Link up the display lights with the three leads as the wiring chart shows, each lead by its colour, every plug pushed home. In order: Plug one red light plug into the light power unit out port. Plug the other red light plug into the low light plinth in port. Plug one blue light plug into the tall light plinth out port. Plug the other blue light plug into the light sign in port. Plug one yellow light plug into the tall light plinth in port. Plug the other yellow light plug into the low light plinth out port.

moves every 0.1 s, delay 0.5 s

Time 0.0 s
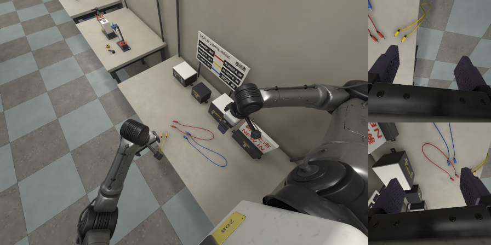C564 R552636309501600500421501439094e634588307 L460657290500600501420500440094e432639219

hold
B502500499
B506500497
B513500494
B520500492
B527500489
B533501486
B538501483
B544501480
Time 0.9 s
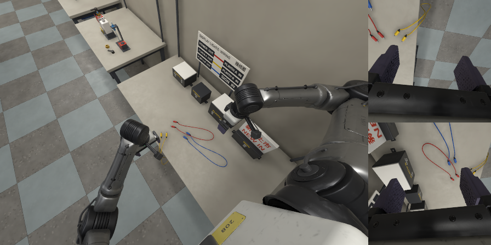C564 R549633313501600500420501440094e632585310 L457654294500600501419500441094e428636224

B550502478
B555504476
B560505474
B564506472
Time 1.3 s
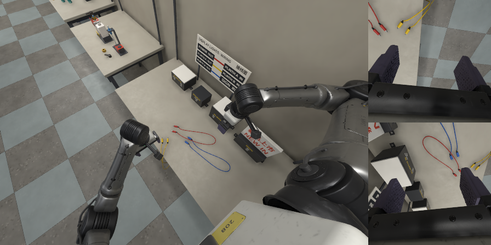C564 R549633312501600500419501441094e633585308 L457655295500600501419500442094e429637223

B567508471
B570510470
B572511469
B574513467
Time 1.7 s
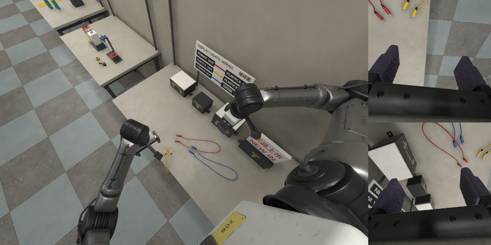C565 R548633315501600500420501441094e631585312 L456655297500600501419500441094e427637227

B575515467
B575517467
B574519467
B573521467
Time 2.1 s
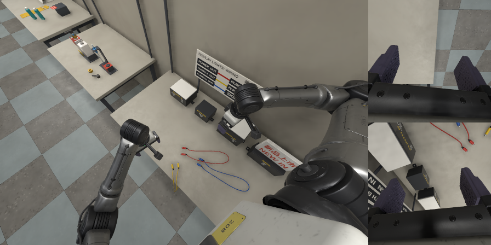C565 R545634312501600500418501442094e628586308 L453656296500600501418500443094e422638227

B571522468
B569523469
B565523470
B562524471
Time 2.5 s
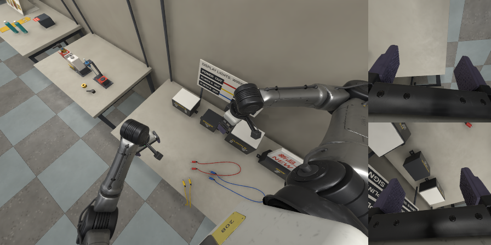C565 R547634314501600500418501442094e632586308 L455655298500600501418500443094e427638225

B558524473
B554523475
B549522477
B543521479
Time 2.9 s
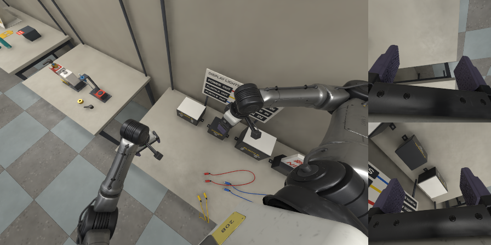C564 R544634318501600500419501442094e629586313 L452655302500600501418500442094e424637229

B538519481
B533517483
B527515486
B521512489
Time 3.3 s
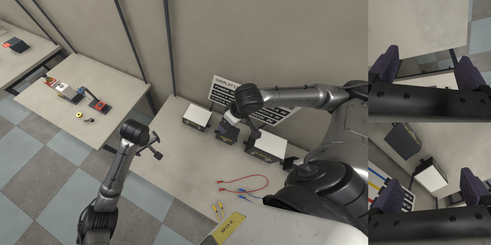C564 R549629311501600500419501442094e631581306 L456651294500600501418500442094e426633225

B515508492
B510505495
hold
hold
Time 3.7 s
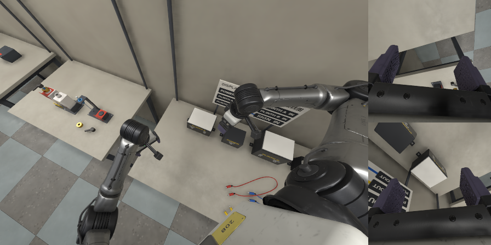C564 R548635317501600500419501441094e631587313 L456656299500600501419500442094e427639229

hold
hold
hold
hold
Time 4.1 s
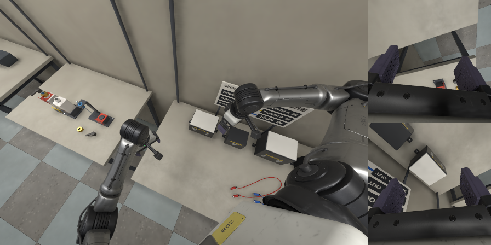C564 R548634311501600500421501439094e631586309 L457655292500600501420500440094e429638221

hold
R502503498499496499460
R504508495497492498460
R506514492496486496460
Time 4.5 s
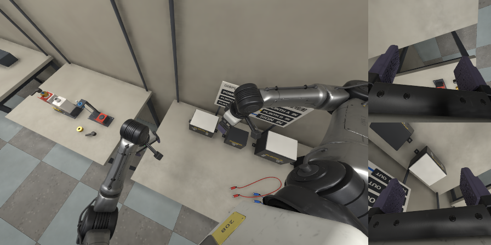C564 R549634311501600500421501439094e631586309 L457655291500600501420500440094e429638221

R508518490495480494500
R510522487494475492500
R512525485494472491500
R514526484494470490500
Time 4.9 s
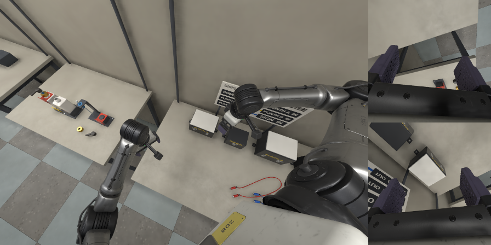C564 R550635310502600499424501435094e632586309 L457655291500600501420500440094e429638221

R514525485495469490500
R513525486497469489460
R513524486498470489460
R513523486499470489460
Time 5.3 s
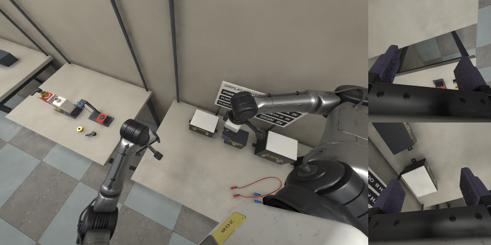C564 R555646304516598493455501411093e630593308 L457655291500600501420500440094e429638221

R513523487501469489500
R513523488502469490500
R512522488503470490500
R512521488504470491500
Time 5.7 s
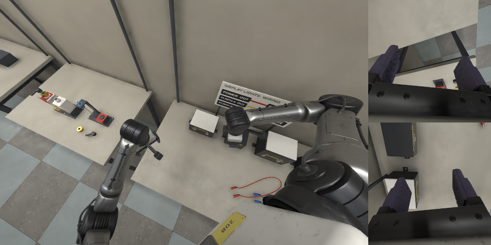C564 R561656298533594499497500400057e627602307 L457655291500600501420500440094e429638221

R511520488504469491500
R511520488505469492500
R510519489506469493500
R510519488507469495500
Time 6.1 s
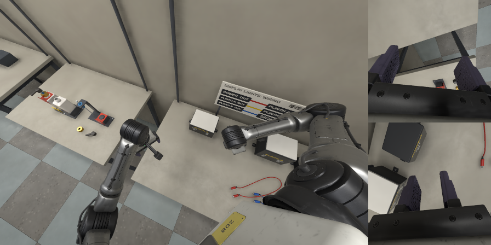C565 R567665293542588519541501409031e625609304 L457655291500600501420500440094e429638221

R509518488507470495500
R509517488507470496500
R508517488508469497500
R508516487508469498500
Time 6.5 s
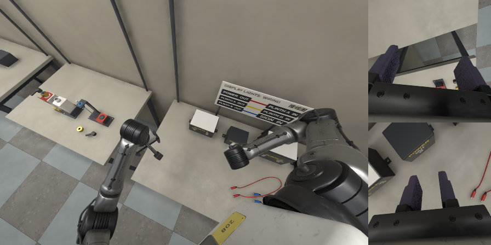C565 R572674288537582544576500435031e625614301 L457655291500600501420500440094e429638221

R508516486507469499500
R507515487507468500500
R507515487507468501500
R507514485507468501500
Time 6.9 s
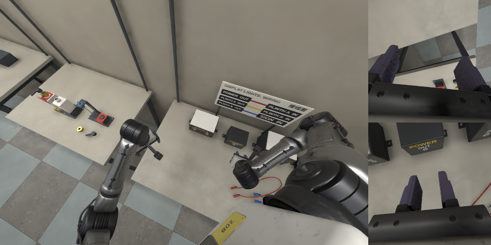C565 R576681284517574565597500474031e628615297 L457655291500600501420500440094e429638221

R507514484506468502500
R506513483506468503500
R507513483505468503500e502495502
R507512482504468503500e500495504
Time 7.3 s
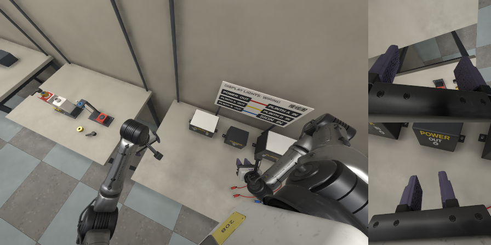C565 R578686279490568573599500514031e631613295 L457655291500600501420500440094e429638221

R507512482504468504500
R508511481503468504500
R509511480502468503500
R509510480501468503500
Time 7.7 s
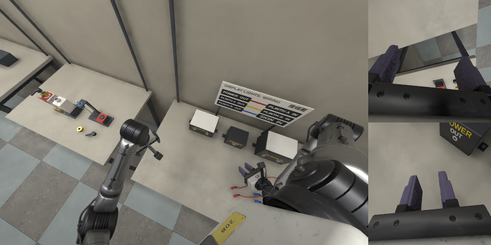C564 R581692272455560566583500556031e633611294 L457656291500600501420500440094e429638221

R509510480501468504500
R510509480501468503500
R510508480500468502500
R509507482500472502500
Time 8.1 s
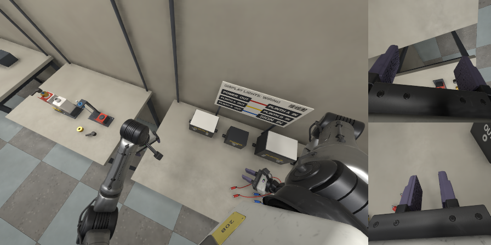C564 R584697264425554537544500590031e633609295 L457656291500600501420500440094e429638221

R508506485500476501500e493501508
R506504489500483501500
R504502493500489500500
R503501496499494500500
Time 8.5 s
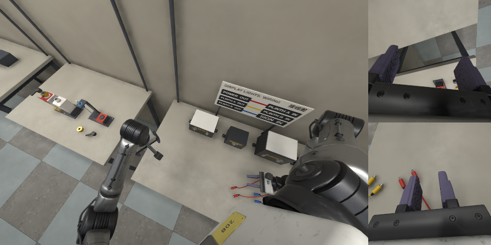C565 R587701256414551504505500600031e632608297 L457656291500600501420500440094e429638221

R501500498499497500500
hold
hold
hold
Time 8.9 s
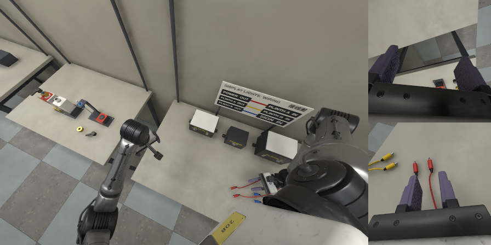C565 R590703251416550481478500597031e630608300 L457656291500600501420500440094e429638221

R490502499
R479504497
R471506496
R471509496501499500500
R473514497
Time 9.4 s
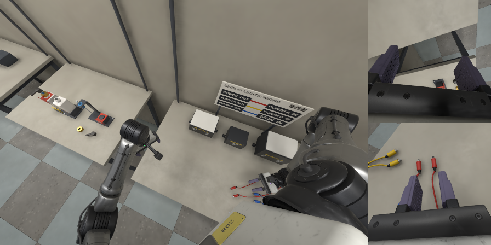C564 R590703251416550479476501597031e630608300 L457656291500600501420500440094e429638221

R476518496
R481521497
R486523497
R492520499
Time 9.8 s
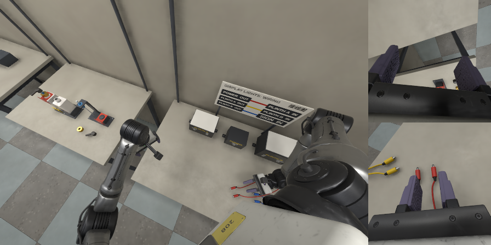C565 R578706249416550479476500597031e628612300 L457656291500600501420500440094e429638221

R496514499
R499507500
R500503500
hold
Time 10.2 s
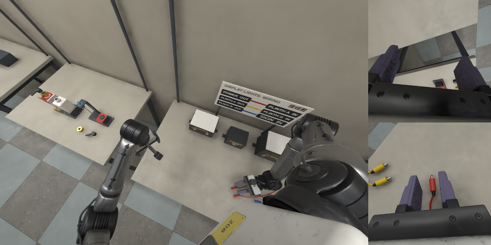C565 R572713248416550479475500597031e622620298 L457656291500600501420500440094e429638221

hold
R500502500500500500469
hold
hold
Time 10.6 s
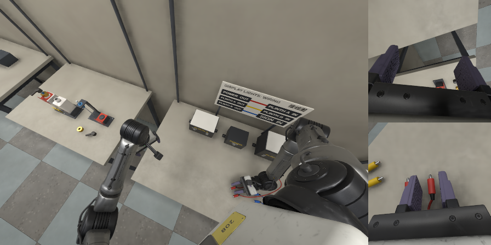C564 R570717248416550479475500597031e621623297 L457656291500600501420500440094e429638221

hold
hold
hold
hold
hold
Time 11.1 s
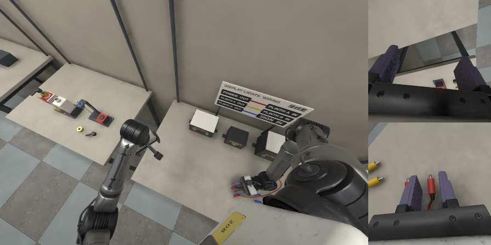C564 R570717248416549479475500597031e620623297 L457656291500600501420500440094e429638221

R498499501
R498494502
R498488505501504500500
R500484510501509500500
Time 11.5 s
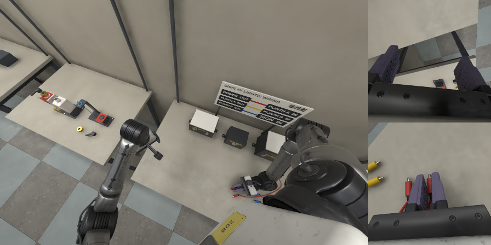C564 R571717248416549479475500597011e621623297 L457656291500600501420500440094e429638221

R500484514500516500500
R498486519500522500500e509493496
R498489520500526500500
R498492522500528501500
R500493523500528501500
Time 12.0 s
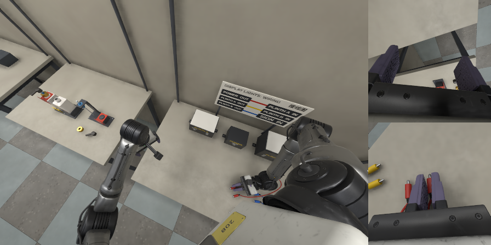C565 R570714249415550482479499598011e623620298 L457655292500600501420500440094e429638221

R500494524500528500500
R500496524500529500500
R500497523500529500500
R501498523500529500500
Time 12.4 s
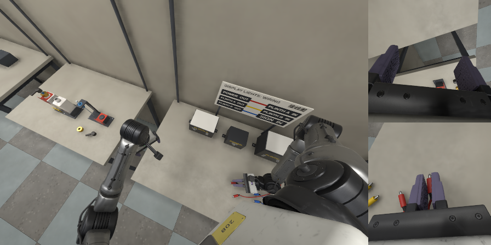C564 R570708258414550514516500599011e627618295 L457656291500600501420500440094e429638221

R502498524500529500500e497509494
R502499523501529500500
R501500523501528500500
R502500522500528500500
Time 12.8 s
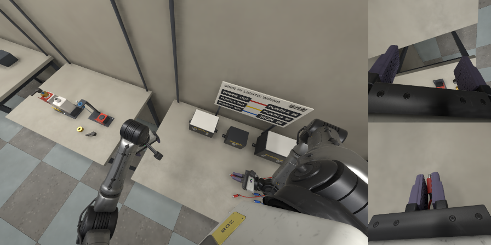C564 R570706268427550546553500585011e629620291 L457656291500600501420500440094e429638221

R503500522500529500500
R503501521500529500500
R503502520500529500500
R503503520500528500500
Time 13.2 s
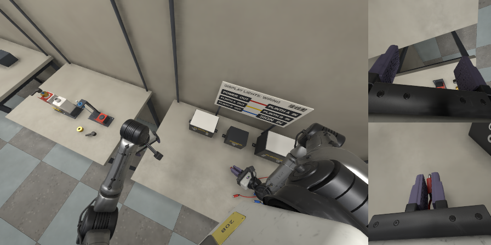C564 R571706277448549570580499560011e627623289 L457656291500600501420500440094e429638221

R504503520500528500500
R504504520500528500500e489512499
R504504519500526500500
R504505518501522500500
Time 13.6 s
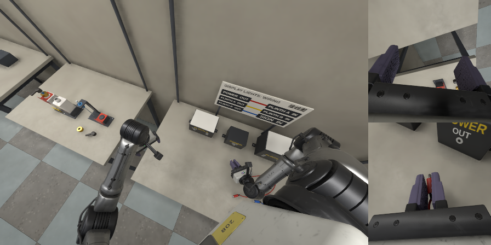C564 R573706285480550584597500523011e625628286 L457656291500600501420500440094e429638221

R505506515500517500500
R504506511500511500500
R502503507500506500500
R501501503500502500500
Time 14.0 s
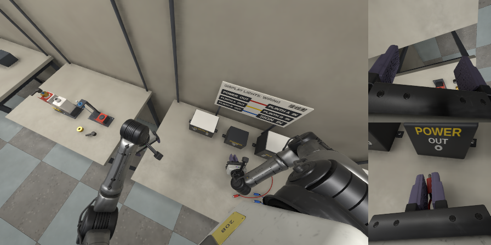C564 R575708293514550586599500484011e621633285 L457656291500600501420500440094e429638221

hold
hold
hold
R503500505
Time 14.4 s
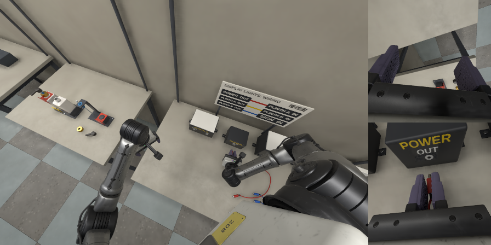C565 R577710299533549580592500462011e619634284 L457655291500600501420500440094e429638221

R505499510
R507499514
R506500513
R505500511
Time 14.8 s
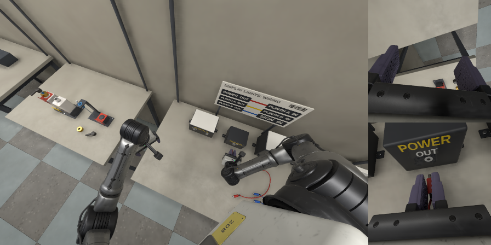C564 R577710299533549580592500462011e619634284 L457655291500600501420500440094e429638221

R504500509
R504500509
R504500509
R505500511
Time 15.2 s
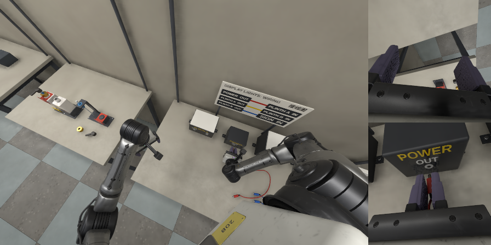C564 R579710304533549580592500462011e620632286 L457655291500600501420500440094e429638221

R505500513500500500500
R506500514
R506499514
hold
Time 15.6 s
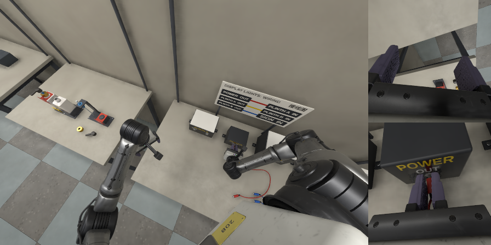C565 R580709307533550580592500462011e621630288 L457655291500600501420500440094e429638221

R505499511
R503499507
R501499502
R500499499
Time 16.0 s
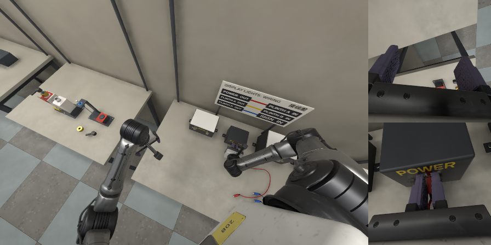C565 R581710309532551580593500462011e622629289 L457655291500600501420500440094e429638221

R499499497
hold
hold
hold
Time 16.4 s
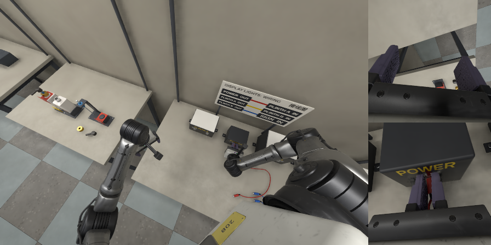C565 R581710309533551580593500462011e622629289 L457655292500600501420500440094e429638221

R499500498500500500520
R500500499
R500500500
R500499501
R500498500
R500495498
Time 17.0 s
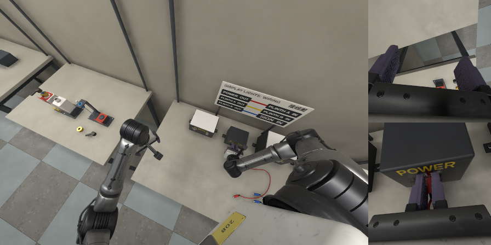C564 R581710308533550580592500462011e622630288 L457655291500600501420500440094e429638221

R499490494500499500500
R498485490500497500500
R499482486500493500500
R500482483500488500500
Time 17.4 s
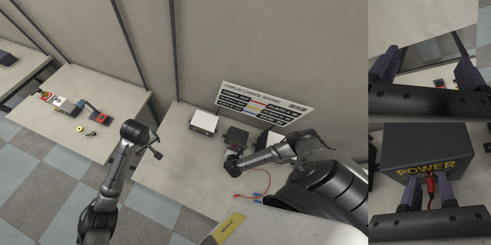C565 R581709309533550580592500462031e622630288 L457655291500600501420500440094e429638221

R501485480499481500500
R501488479499476500500
R502490477499473500500
R502492476499472500500
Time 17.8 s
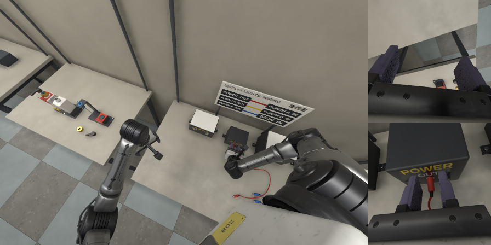C564 R580705306530550581594500465031e624627288 L457655291500600501420500440094e429638221

R503494475499471500500e510481505
R503495475499471500500
R504497475499471500500
R505499473499472500500
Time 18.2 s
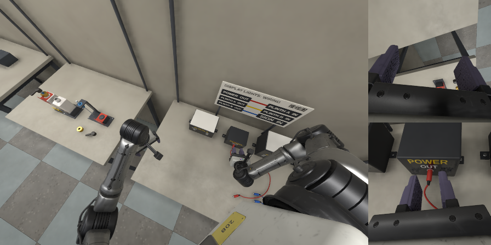C565 R580699298507551586600500492031e630620289 L457655291500600501420500440094e429638221

R506500473499472500500
R506500472499471500500
R506501472500471499500
R506502472500472499500
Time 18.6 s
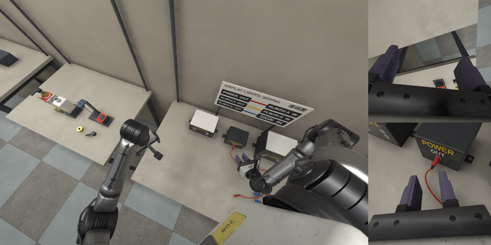C565 R582696286468552579593500538031e634613291 L457656292500600501420500440094e429638221

R507503472499472499500
R507503472499471499500
R508504472499471499500
R508504471499472499500
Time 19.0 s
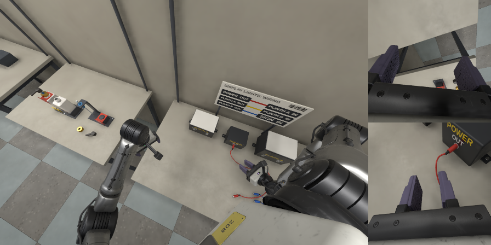C565 R583696276442553562573500568031e637608292 L457656291500600501420500440094e429638221

R509505471499472499500
R509507472500472499500e496501506
R509508473500473499500
R508508473500475500500
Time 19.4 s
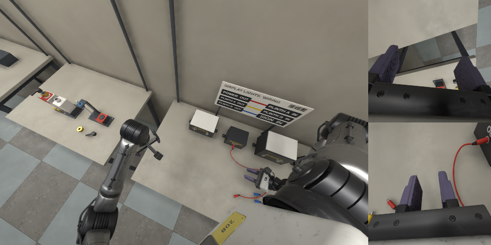C565 R586698263422555530536500593031e637605293 L457656291500600501420500440094e429638221

R507507477500480500500
R506507482500486499500
R504505489500492499500
R502502494
